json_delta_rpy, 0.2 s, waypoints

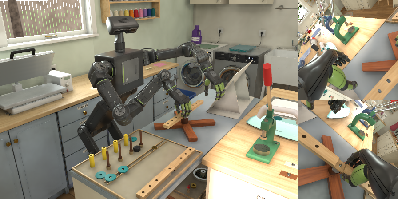R 508 -77 88, 1 1 -100, 100 2 1, 25, tips 15 27 124, 21 68 125, 5 67 125, -12 67 122, -28 65 110. L 600 92 154, 0 0 -100, -94 35 0, 65, tips 15 -7 125, 21 -86 125, 4 -86 126, -12 -87 122, -27 -89 109. Base. Camera 1088 -1209 663, -54 76 -36, 82 57 -2

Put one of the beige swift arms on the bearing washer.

{"right": {"position": {"x": 0.6, "y": 0.7, "z": -0.1}, "rotation": {"roll": -1.6, "pitch": -0.2, "yaw": 0.0}, "grip": 0.11, "thumb": {"thumb_x": 4.0, "thumb_y": 40.0, "thumb_z": -18.0}, "index": {"index_x": -1.0, "index_y": -21.0, "index_z": -7.0}, "middle": {"middle_x": 0.3, "middle_y": -14.2, "middle_z": -5.9}, "ring": {"ring_x": 0.0, "ring_y": -8.0, "ring_z": -3.0}, "little": {"little_x": 0.1, "little_y": -0.1, "little_z": 0.0}}, "left": {"position": {"x": 0.1, "y": 0.1, "z": 0.0}, "grip": 0.68, "thumb": {"thumb_x": 0.1, "thumb_y": 0.4, "thumb_z": 0.1}, "index": {"index_x": 0.0, "index_y": -0.5, "index_z": 0.1}, "middle": {"middle_x": 0.1, "middle_y": -0.5, "middle_z": -0.6}, "ring": {"ring_x": 0.0, "ring_y": -0.2, "ring_z": 0.0}, "little": {"little_x": -0.6, "little_y": -0.5, "little_z": -0.3}}}
